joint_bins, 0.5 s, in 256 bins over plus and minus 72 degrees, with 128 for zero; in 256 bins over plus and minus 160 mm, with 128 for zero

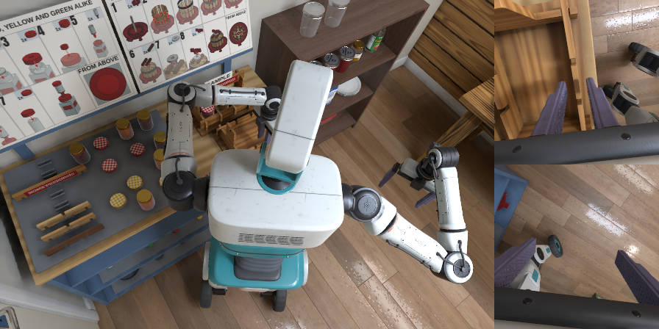R joints -60 56 82 132 -90 114 -140, 190 -484 1008, 0 0 -100, -50 -86 0, 128. L joints 90 11 -98 91 90 -82 25, 429 -7 925, 0 0 -100, -82 -57 0, 32. Torso joints 401. Base. Camera -311 116 2054, 48 -5 -88, 4 -100 8

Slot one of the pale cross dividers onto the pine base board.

128 128 128 128 128 128 128 255 132 129 132 129 132 123 128 63 128 128 128 128
